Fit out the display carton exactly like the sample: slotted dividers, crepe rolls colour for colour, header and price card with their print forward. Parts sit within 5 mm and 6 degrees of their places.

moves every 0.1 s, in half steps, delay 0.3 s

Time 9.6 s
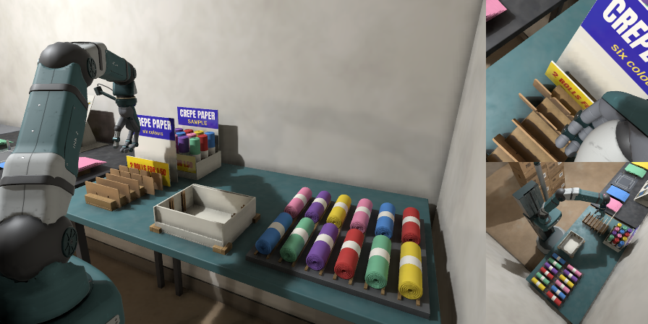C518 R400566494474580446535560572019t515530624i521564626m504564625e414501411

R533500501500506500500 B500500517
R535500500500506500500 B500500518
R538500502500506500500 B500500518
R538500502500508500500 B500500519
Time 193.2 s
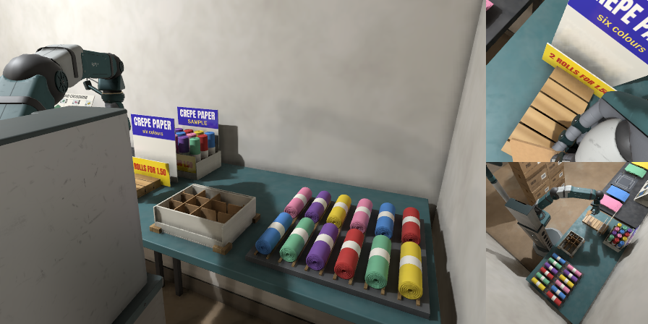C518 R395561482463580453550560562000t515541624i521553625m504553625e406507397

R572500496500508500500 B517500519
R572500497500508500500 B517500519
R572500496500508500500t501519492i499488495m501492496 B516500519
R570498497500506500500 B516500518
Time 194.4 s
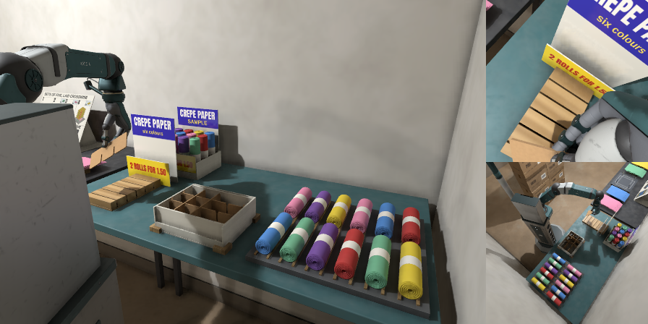C518 R396561482463580453550560563000t515541624i521553625m504553625e394506398

R536500499500504500500 B507500508
R530500499500504500500 B506500507
R526500500500504500500 B505500505
R520500500
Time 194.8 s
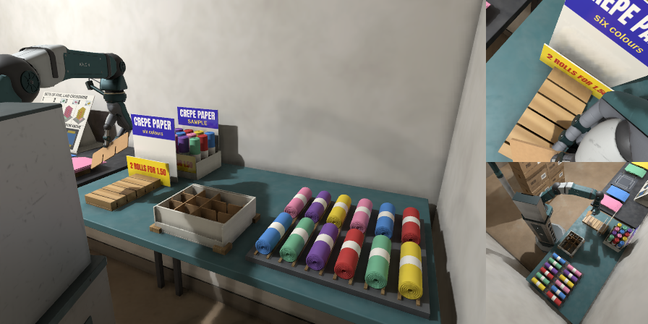C518 R397561482462580453550560562000t515541624i521553625m504553625e392507398

R516500498500502500500 B502500501
R514500500500502500500
R510500502500502500500
R508500502500502500500 B500500498
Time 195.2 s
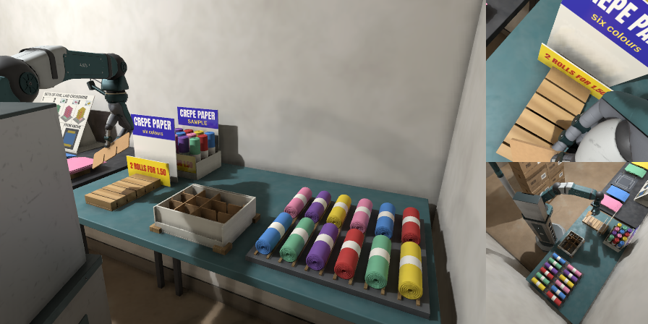C518 R398561482462580453550560562000t515541624i521553625m504553625e392508399

R506498500 B501500497
R502498498 B502500495
B503500495
R500500500500498500500 B504500494
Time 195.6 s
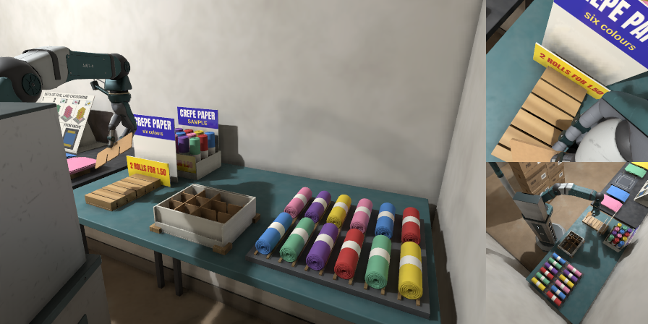C518 R400561483461580454551560561000t515541624i521553625m504553625e392508399

R498500500 B504500493
R496500500500498500500 B504500492
R496500498500498500500 B505500491
R494500498500496500500 B506500490
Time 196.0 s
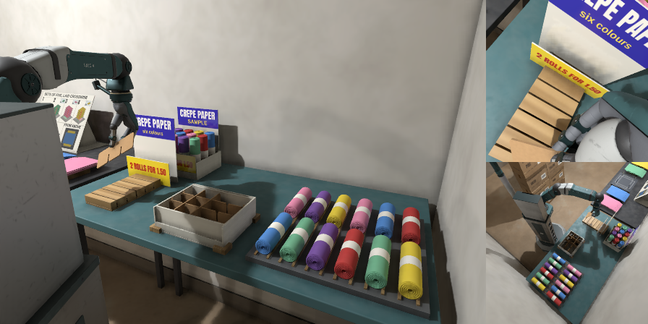C518 R401561483461580454552560561000t515541624i521553625m504553625e392508399

R492500500500496500500 B506500490
R492500500500496500500 B507500489
R494500498500496500500 B507500488
R492498499500496500500 B508500486
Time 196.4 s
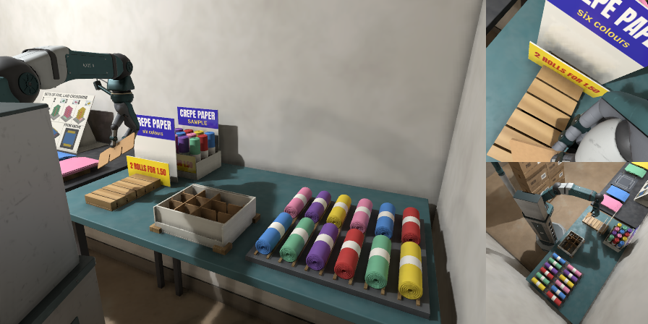C518 R402561482461580454552560560000t515541624i521553625m504553625e391508399

R492498499500496500500 B508500486
R490500499500494500500 B509500485
R488500499500494500500 B509500484
R488500499500494500500 B510500483
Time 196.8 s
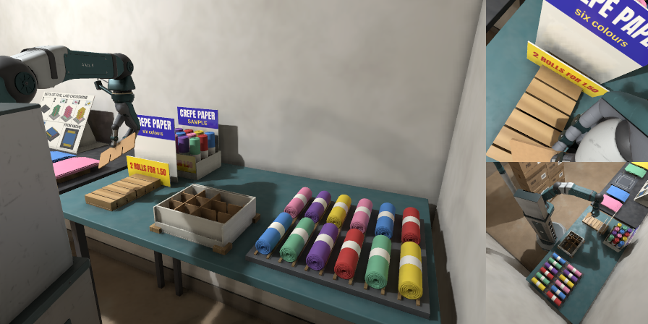C518 R403561482460580455553560560000t515541624i521553625m504553625e390508400

R488500499500494500500 B510500482
R486500500500492500500 B511500482
R486500500500492500500 B511500481
R484500499500494500500 B511500480
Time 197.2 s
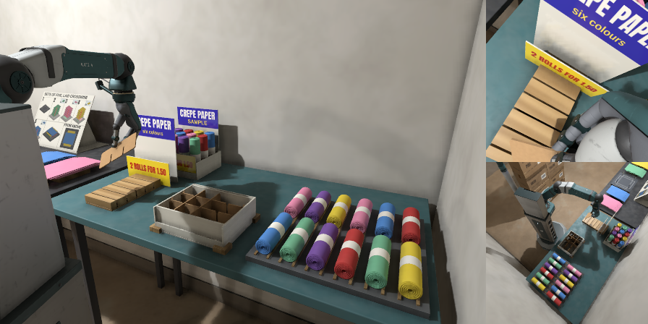C518 R403561482460580455553560560000t515541624i521553625m504553625e388507400

R484500499500494500500 B512500479
R484500499500492500500 B512500479
R482500500500490500500 B513500479
R481500498500492500500 B513500478
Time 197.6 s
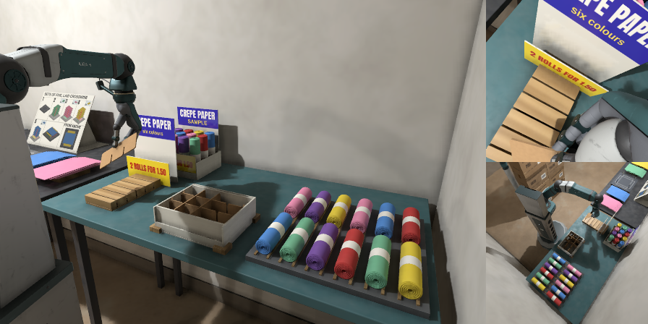C518 R404561482460580455553560559000t515541624i521553625m504553625e385506401

R481498498500492500500 B513500477
R481498499500492500500 B513500476
R483500498500490500500 B514500476
R479500500500490500500 B514500475
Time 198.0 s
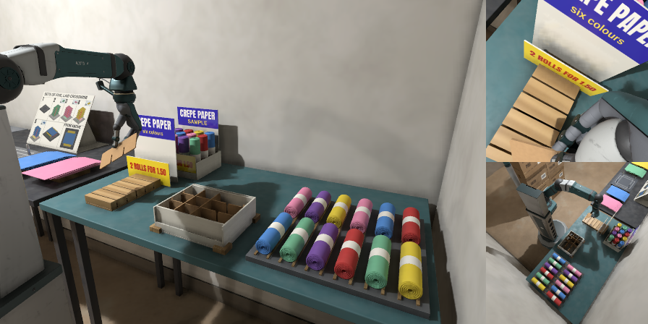C518 R404561482460580455554560559000t515541624i521553625m504553625e382506402

R479500498500490500500 B514500475
R480500498500490500500 B515500475
R477500500500490500500 B515500475
R475500501500490500500 B515500474
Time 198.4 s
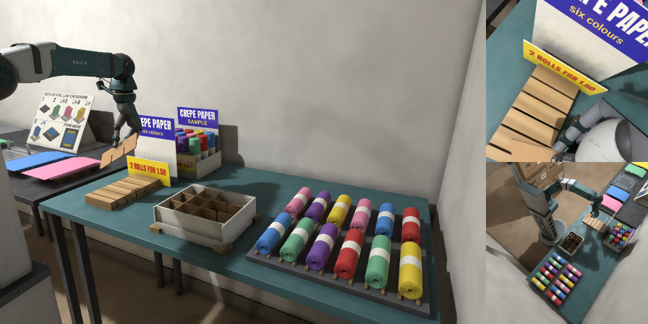C518 R404561481460580455553560559000t515541624i521553625m504553625e379504403

R478500498500490500500 B515500474
R480500498500490500500 B515500474
R476500500500490500500 B515500474
R476498500500490500500 B515500473
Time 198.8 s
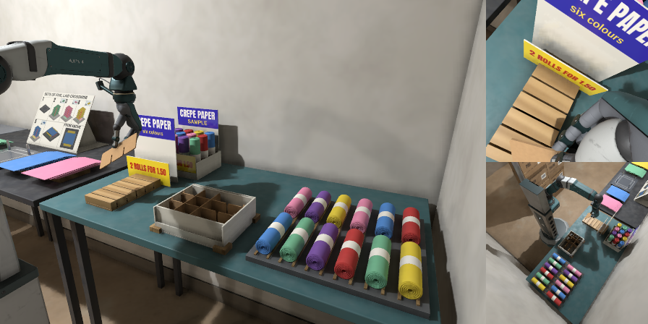C518 R404561481460580455553560559000t515541624i521553625m504553625e376503404

R475498499500490500500 B515500473
R477500498500490500500 B515500473
R475500500500490500500 B515500474
R475500500500490500500 B515500474
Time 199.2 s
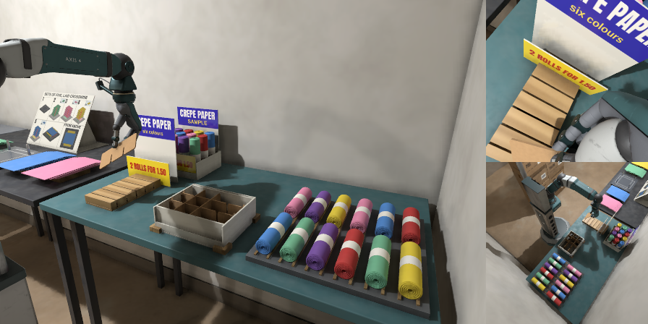C518 R404561481460580455554560559000t515541624i521553625m504553625e372501405

R475500501500490500500 B516500474
R477500500500490500500 B516500473
R476500499500490500500 B515500473
R476498499500488500500 B514500474
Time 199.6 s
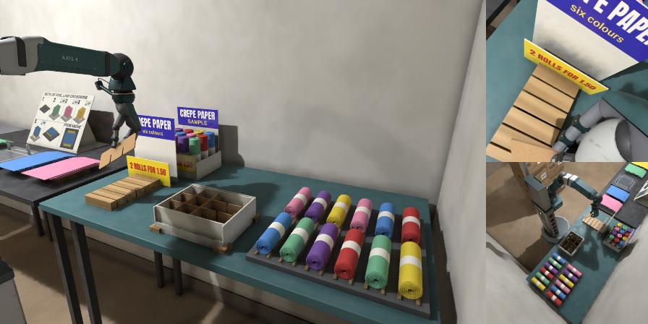C518 R404561481460580456554560559000t515541624i521553625m504553625e368500407

R476498500500488500500 B514500475
R474500501498490501500 B515500475
R474500499498490501500 B515500475
R476500498500490500500 B514500475
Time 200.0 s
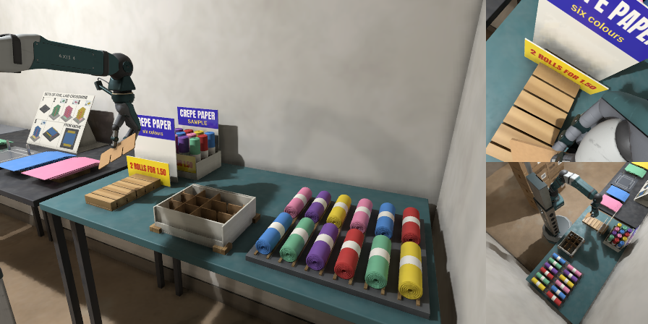C518 R403561481460580455553560560000t515541624i521553625m504553625e365498408

R477500500500490500500 B514500476
R477500501500490500500 B514500477
R476500502500490500500 B513500477
R477498499500492500500 B513500477
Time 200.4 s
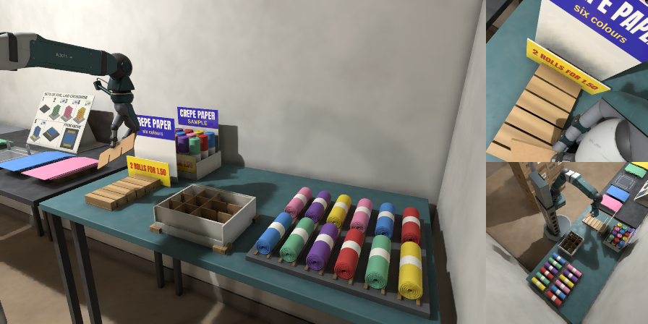C518 R403561481460580455553560559000t515541624i521553625m504553625e361497411

R479500498500492500500 B513500478
R477500502500490500500 B513500479
R477500503500490500500 B512500479
R480500500500492500500 B511500480
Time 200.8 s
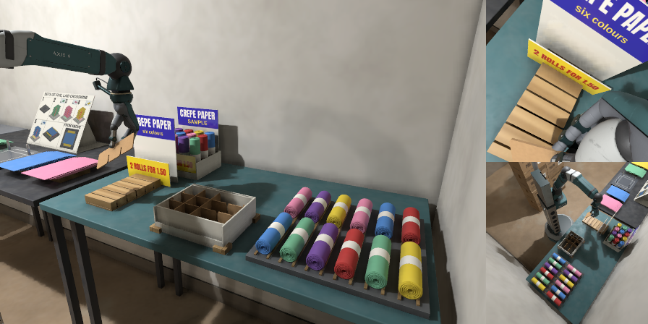C518 R402561481460580455553560559000t515541624i521553625m504553625e358495413

R480500500500492500500 B511500481
R479500502500492500500 B511500482
R479500502500492500500 B511500482
R482498500500492500500 B510500483
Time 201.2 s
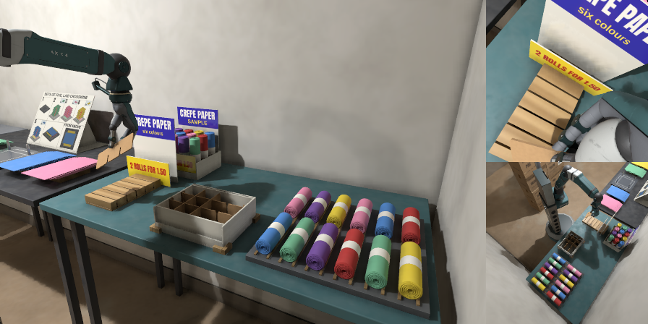C518 R401561481460580455553560560000t515541624i521553625m504553625e356494415

R484498500500494500500 B509500484
R483500502500494500500 B509500485
R483500502500494500500 B508500486
R483500502500494500500 B508500487
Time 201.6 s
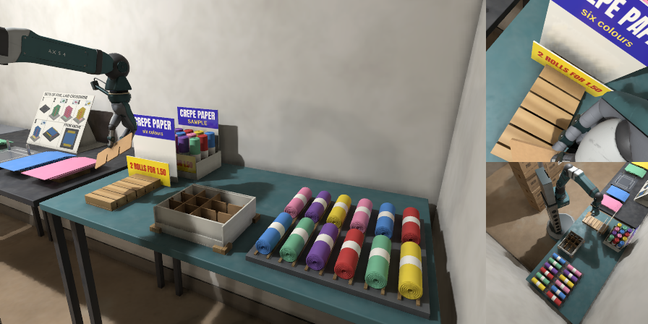C518 R400561482461580454552560560000t515541624i521553625m504553625e353493416

R484500500500494500500 B507500488
R486500502500494500500 B507500488
R489498502500494500500 B506500489
R489498502500494500500 B506500490
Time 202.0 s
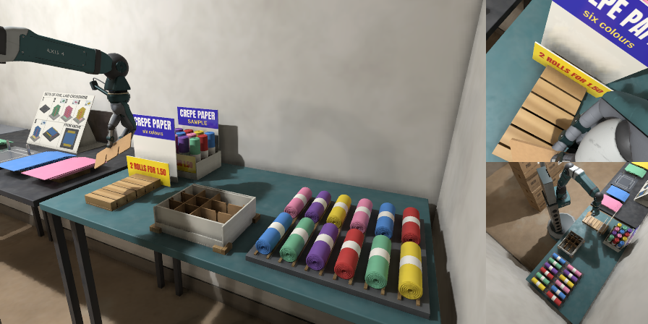C518 R399561482461580454552560561000t515541624i521553625m504553625e351492418

R486500502 B505500492
R489502502500496500500 B505500493
R492500501 B504500494
R492500501500498500500 B504500494
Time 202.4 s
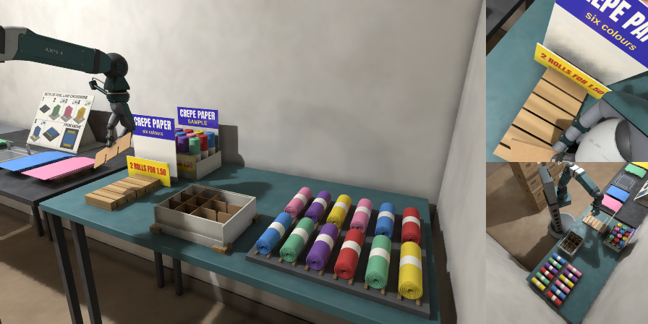C518 R399561482461580454551560561000t515541624i521553625m504553625e350491419

R492500502500498500500 B503500495
R493498503500496500500 B502500496
R493498503
R494500501 B501500499
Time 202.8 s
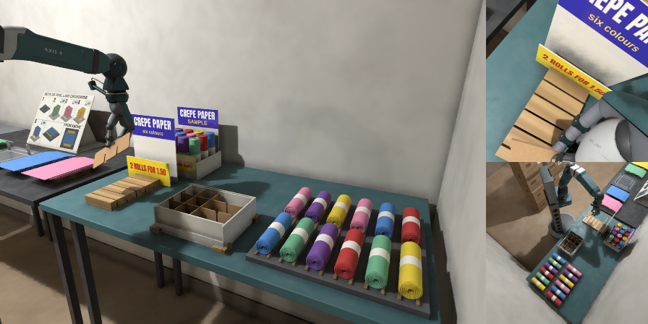C518 R398561483461580454551560561000t515541624i521553625m504553625e349491420

R496500502
R496500502500498500500
R496500502
hold
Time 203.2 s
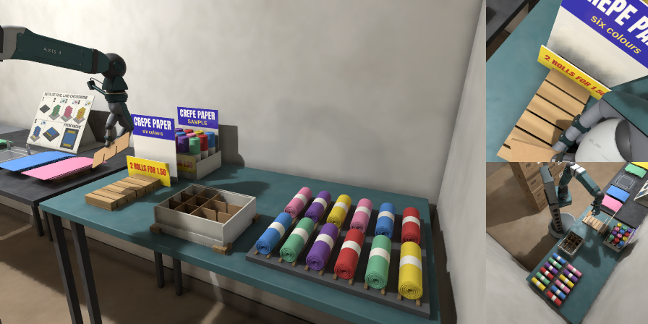C518 R397561483462580454551560562000t515541624i521553625m504553625e348490420

hold
hold
R509500494501504498500
R518500488505510496500
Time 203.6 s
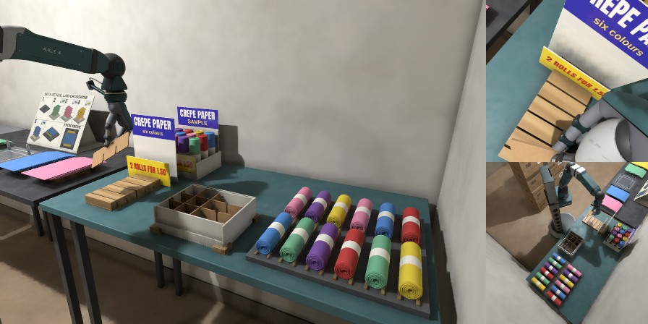C518 R397561484462580453550560562000t515541624i521553625m504553625e348490421

R529500481506518494500
R536500479509522494500
R542500477510524492500
R545500477511524491500
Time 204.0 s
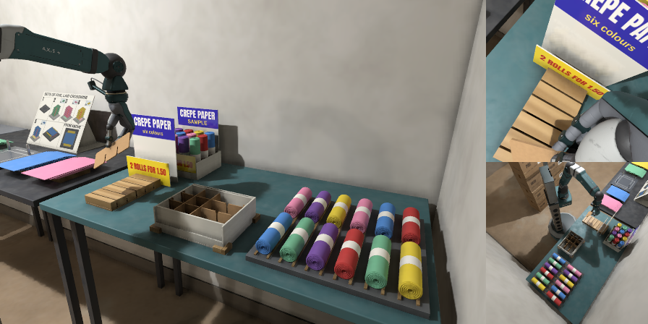C518 R399561482461582457554558561000t515541624i521553625m504553625e348490419

R545500477511524491500
R545500477510524492500
R543500476510524492500
R542498473511524491500
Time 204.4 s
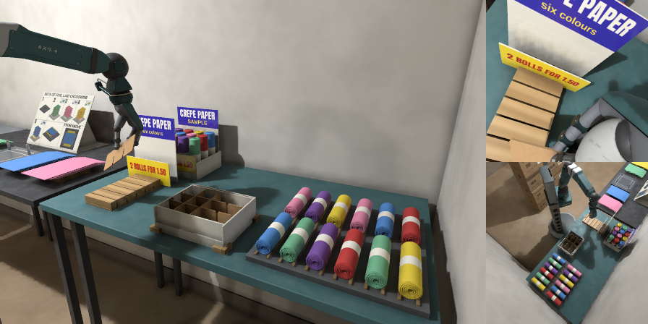C518 R408561478460586470568550554000t515541624i521553625m504553625e348489416

R543500471511524491500
R542502473511522491500
R544502474511522491500
R542502473511524491500t502519492i499489496
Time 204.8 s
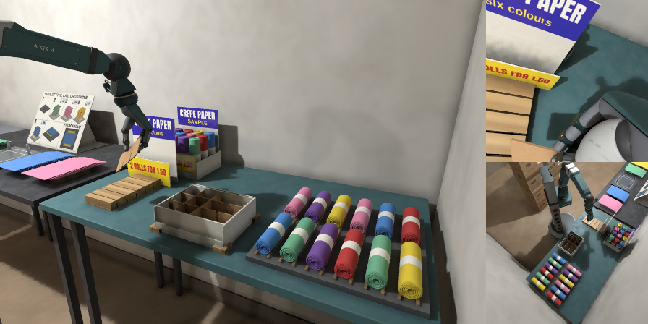C518 R417561474461591483579542544000t515541624i521553625m504553625e348488412

R545502472511524491500
R545502473511522491500
R545502473511522491500
R545500473511522491500
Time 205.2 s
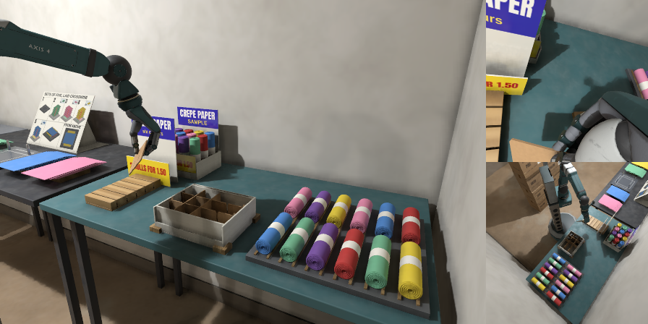C518 R426562469465594497588534533000t515541624i521553625m504553625e347487409

R546500471512524489500
R545502473512524489500
R543502471512522489500
R543502471512522489500
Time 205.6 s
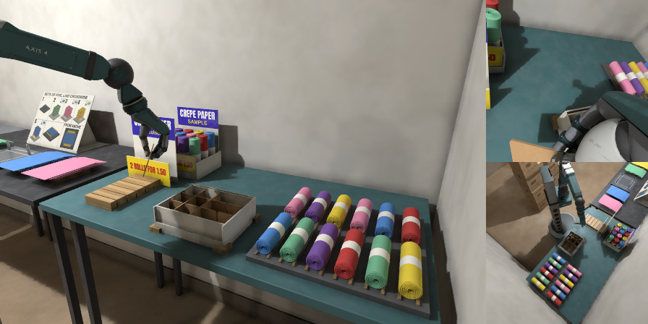C518 R435562465472596510595526520000t515541624i521553625m504553625e348487407

R545502470512522489500
R547502469512522489500
R547502469512522489500
R548502468512522489500
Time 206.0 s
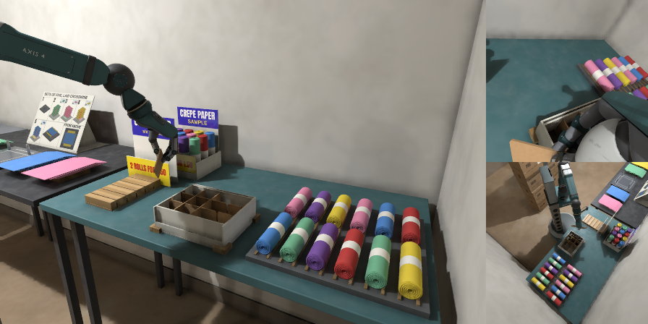C518 R445563460482596523598517506000t515541624i521553625m504553625e349487405

R547502469514522490500
R547504469515522488500
R548504472513520487500
R549504470513520487500
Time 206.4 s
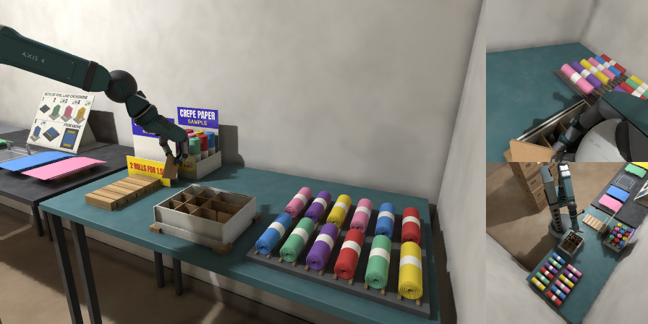C518 R455563454493594534599510491000t515541624i521553625m504553625e351487403

R552504470515520488500
R553506471516520487500
R553504471516518487500
R552506470516518487500
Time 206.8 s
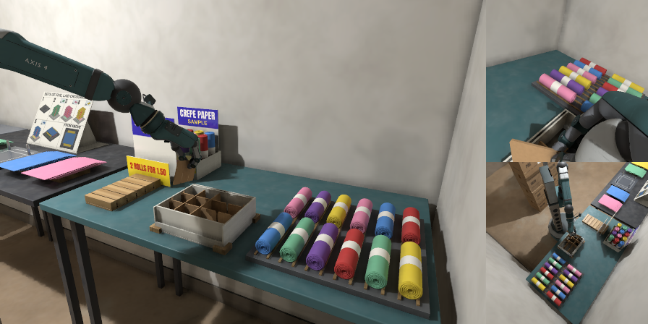C518 R466564449507590544597504478000t515541624i521553625m504553625e354488403

R550504469516518487500
R550506469516518487500
R548514472516516487500
R544526474515514488500
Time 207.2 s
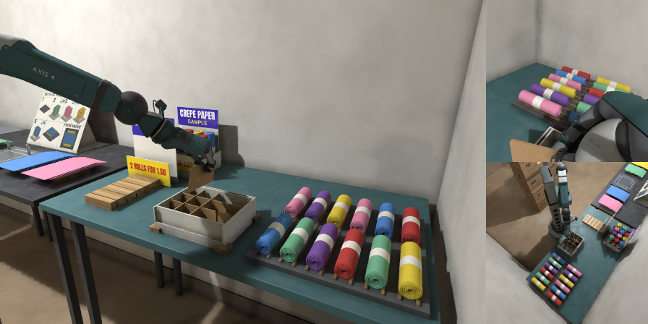C518 R477565443521583552593498464000t515541624i521553625m504553625e359490402

R527532482510510492500
R511530491
R502518497
hold
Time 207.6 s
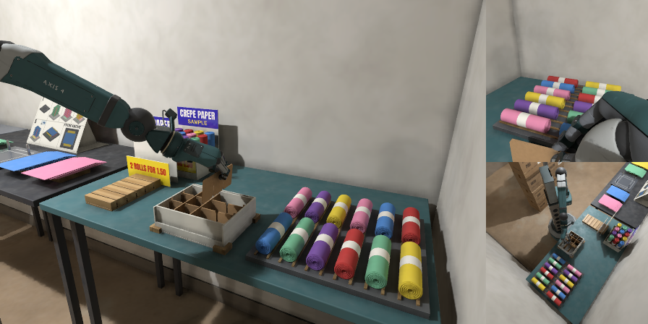C518 R487568438533575557589495454000t515541624i521553625m504553625e365493402

R498500499
hold
hold
hold
R501504498499500497500
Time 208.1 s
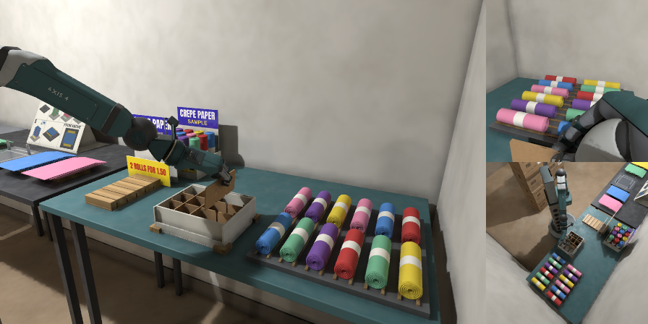C518 R488571438535574558588495453000t515541624i521553625m504553625e367495402

R501508498499500494500
R501514496500500493500
R502516494500500493500
R502514494500500493500
R501512496
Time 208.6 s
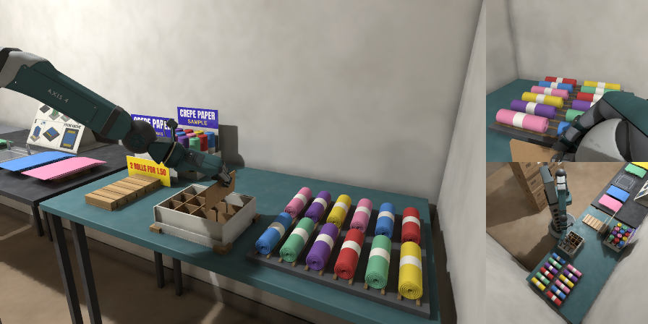C518 R488572438536573557588493454000t515541624i521553625m504553625e367495402

hold
hold
hold
R499500502
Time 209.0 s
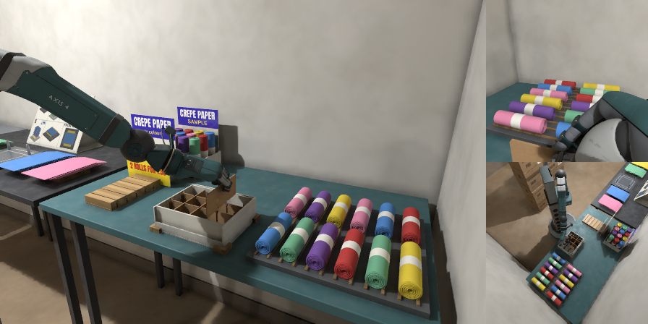C518 R488575436539572557588489453000t515541624i521553625m504553625e369495402

R501502503i499488495m500493497
R501506503
R499508502
R500510500
R500510500
R500512500
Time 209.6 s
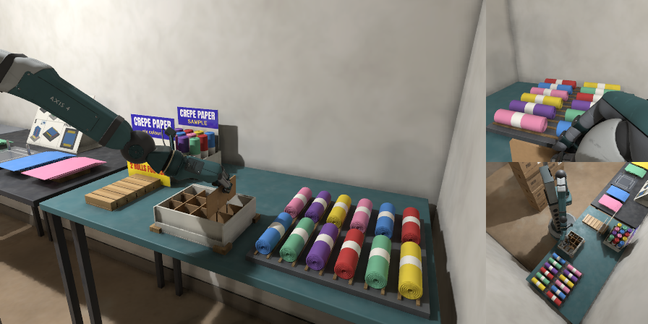C518 R488576437539572558588489454000t515541624i521553625m504553625e369496402

R500512500
R500512500
R500512500
R499512502
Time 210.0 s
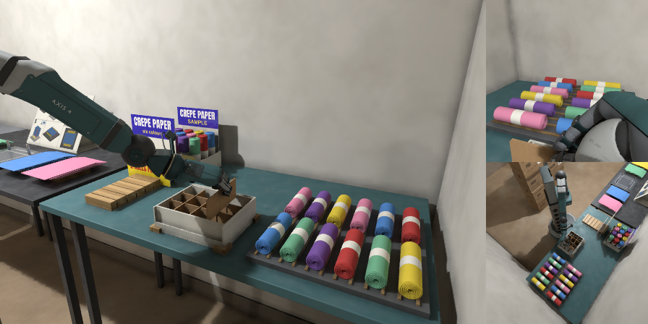C518 R488578437539572558588489454000t515541624i521553625m504553625e370496402

R499510502
R500510500
R500510500
R500512500
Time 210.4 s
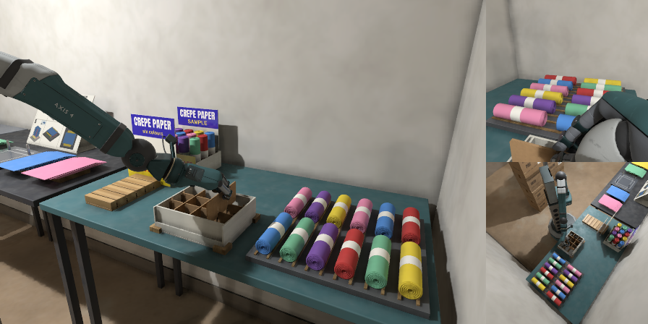C518 R488581437539572558588489454000t515541624i521553625m504553625e371497403

R500512500
R500512500
R500512500
R500512500
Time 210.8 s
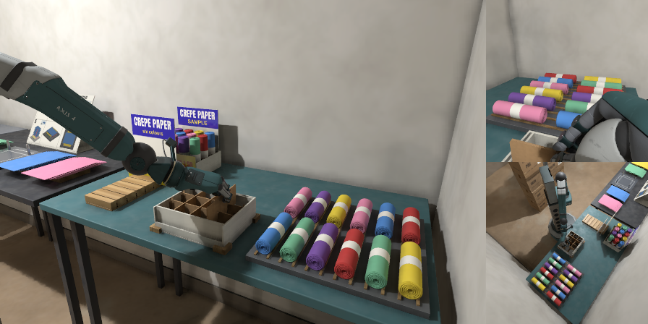C518 R488583437539572558588489454000t515541624i521553625m504553625e372498403

R500512500
R500510500
R500510500
R500512500
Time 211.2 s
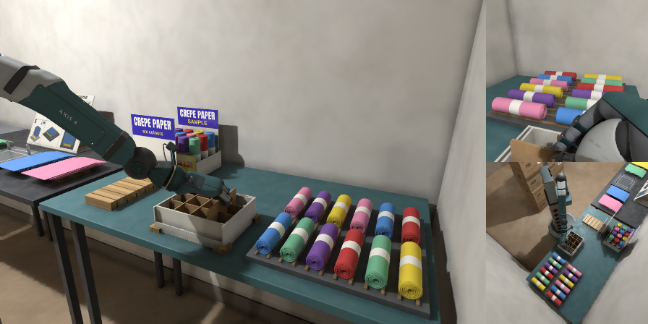C518 R488586437539572558588489454000t515541624i521553625m504553625e374499403

R500512500
R500512500
R500510500
R500510500
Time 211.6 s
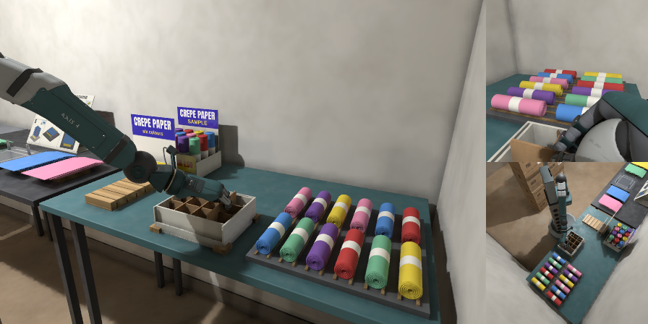C518 R488588437539572558588489454000t515541624i521553625m504553625e375500403

R500510500
R500512500
R500512500
R500510500
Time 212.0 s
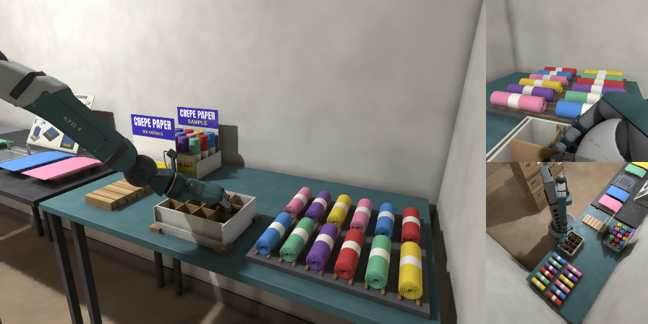C518 R488590437539572558588489454000t515541624i521553625m504553625e376501404

hold
Rt501518493
hold
hold
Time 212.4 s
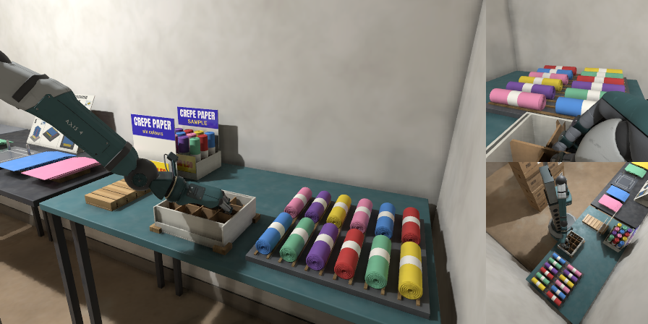C518 R489592437539572558588489454000t515541624i521553625m504553625e377502404

Rt500509497i500493498m500497499
Rt500500499i500499500m500499500
Rt500498500i500502500m500502500
Rt500496500i500504500m500504500
R500502500t500495500i500507500m500508500
Rt500494500i500506499
Rt500497501i500503500
Ri500501500m501501500
